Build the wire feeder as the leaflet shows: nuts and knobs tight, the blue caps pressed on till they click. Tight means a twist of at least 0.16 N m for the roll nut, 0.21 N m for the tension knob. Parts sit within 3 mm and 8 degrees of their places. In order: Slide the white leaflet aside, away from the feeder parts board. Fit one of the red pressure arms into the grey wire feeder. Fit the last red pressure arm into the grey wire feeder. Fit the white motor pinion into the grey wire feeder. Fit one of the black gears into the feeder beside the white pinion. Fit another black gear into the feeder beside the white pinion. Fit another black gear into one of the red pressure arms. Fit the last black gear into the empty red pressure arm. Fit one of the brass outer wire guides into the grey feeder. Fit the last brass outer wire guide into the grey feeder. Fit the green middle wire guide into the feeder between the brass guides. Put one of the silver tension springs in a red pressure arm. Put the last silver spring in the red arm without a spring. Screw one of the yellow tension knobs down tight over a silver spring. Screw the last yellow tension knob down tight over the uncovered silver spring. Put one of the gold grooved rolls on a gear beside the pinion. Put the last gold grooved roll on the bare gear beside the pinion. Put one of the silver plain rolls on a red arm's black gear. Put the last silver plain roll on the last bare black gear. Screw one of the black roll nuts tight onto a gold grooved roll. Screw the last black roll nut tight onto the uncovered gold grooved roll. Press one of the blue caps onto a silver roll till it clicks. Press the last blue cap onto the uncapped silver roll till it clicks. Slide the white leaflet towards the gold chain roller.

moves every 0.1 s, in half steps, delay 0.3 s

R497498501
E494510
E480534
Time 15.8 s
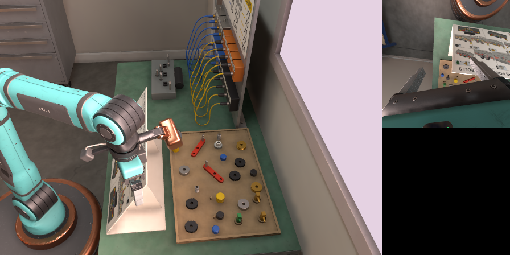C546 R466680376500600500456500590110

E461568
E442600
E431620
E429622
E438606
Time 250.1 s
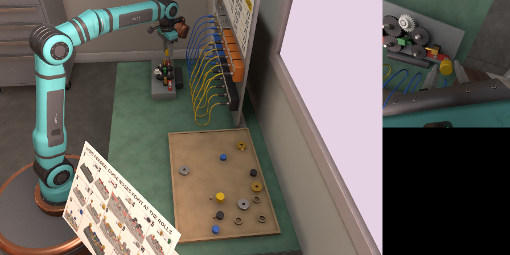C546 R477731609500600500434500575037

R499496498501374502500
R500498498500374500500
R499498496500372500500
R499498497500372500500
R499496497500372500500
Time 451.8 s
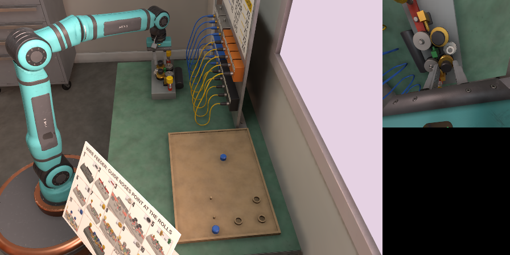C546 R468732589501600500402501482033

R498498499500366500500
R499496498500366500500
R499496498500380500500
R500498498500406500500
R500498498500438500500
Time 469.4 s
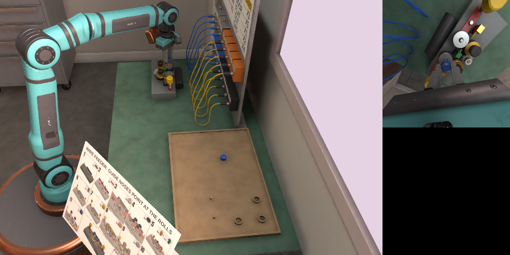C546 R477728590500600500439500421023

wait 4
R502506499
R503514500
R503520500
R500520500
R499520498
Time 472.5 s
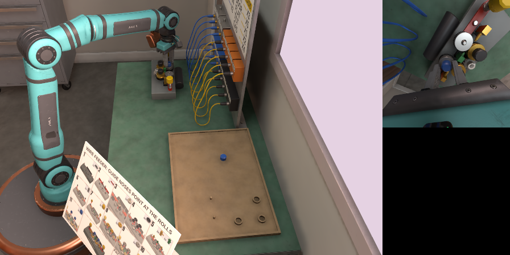C546 R478733590500600500439500420031

R511450429500498500500
R514470396500496500500
R514486374500494500500
R512496366500494500500
R512502365499494498500
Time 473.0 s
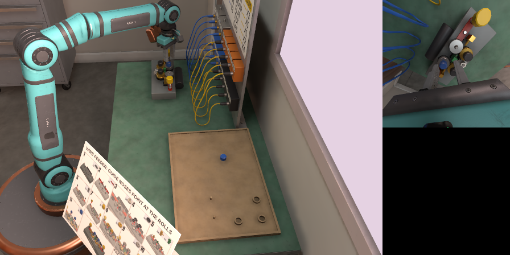C546 R480722582500600500440500420036

R512504363499494498500
R513504362497492500500
R515504363498492501500
R517504363498492501500
R519504364499492498500
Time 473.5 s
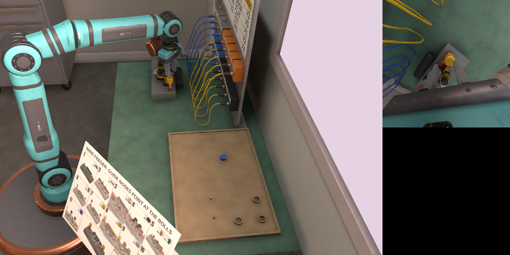C546 R483722553500600501444501417036

R523504365499492498500
R526504367499494498500
R532504367497494499500
R536506368497492499500
R543504369497492499500
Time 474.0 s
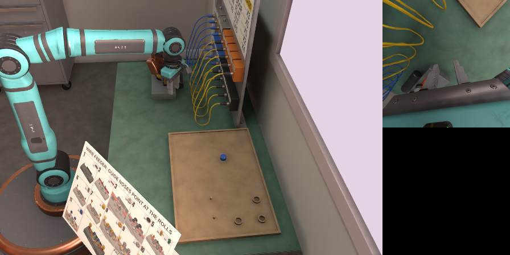C546 R487723523500600501449501414036

R548506372497492499500
R555504375497492499500
R563504379497492499500
R571504383498494501500
R579504390498494501500
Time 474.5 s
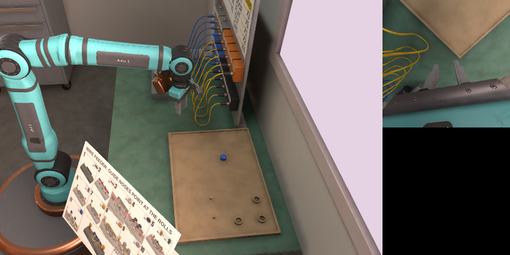C546 R496724495500600501454501411036

R588504398497492499500
R597506406499492498500
R604510420499494498500
R608516433499494498500
R598522454497496499500
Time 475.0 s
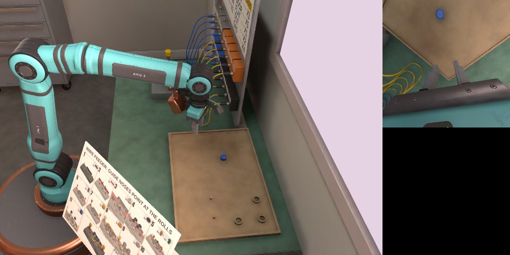C546 R513725470500600501459500409036

R582530472
R554536489
R529540497
R509540501
R501538502
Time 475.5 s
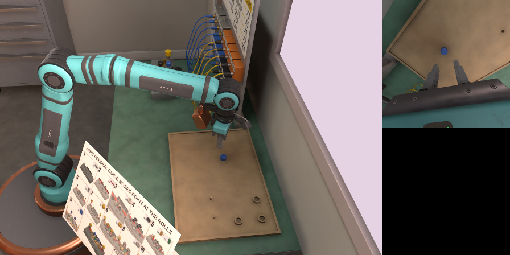C546 R535731458499600500462500407036

R499526503
hold
R498500501
hold
hold
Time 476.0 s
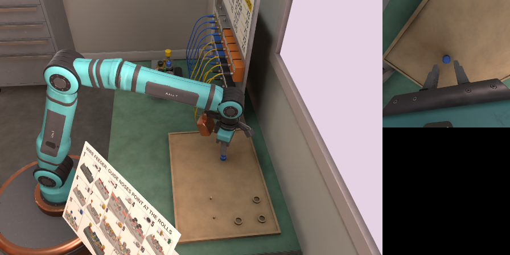C546 R537739458500600500462500407036

hold
hold
R497496503
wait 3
R494514500
R493532499
R493546499
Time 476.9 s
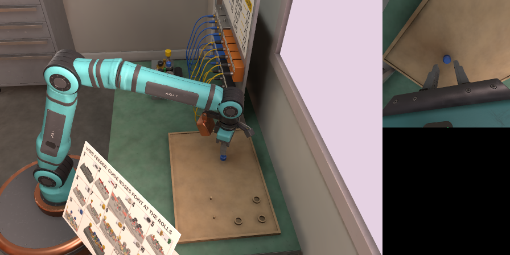C546 R537739459500600500462500407036

R496546500
R496538502
R498526501
hold
R498502501
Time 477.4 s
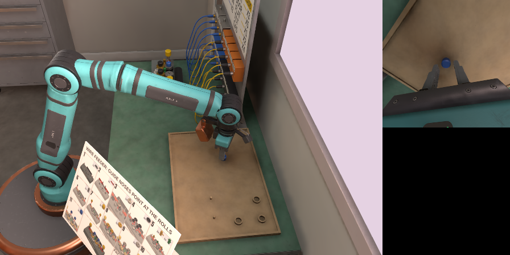C546 R537747458500600500462500407036

hold
R496498502500500500464
hold
hold
R498496501
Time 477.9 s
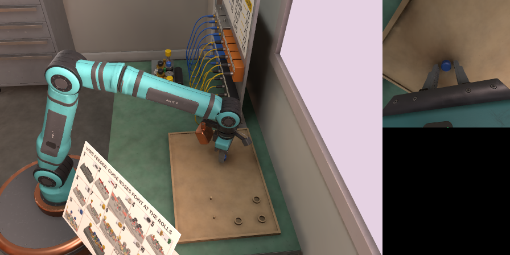C546 R536750458500600500462500407036

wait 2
R498484501
R496470500
R480458499
R460454501
R429454512
R405456526500502500500
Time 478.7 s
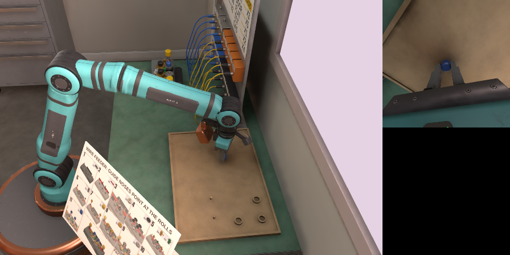C546 R537748458500600500462500407023

R389460545500506500500
R389466561500508500500
R396470577500508500500
R403472587501508502500
R411472598501508502500
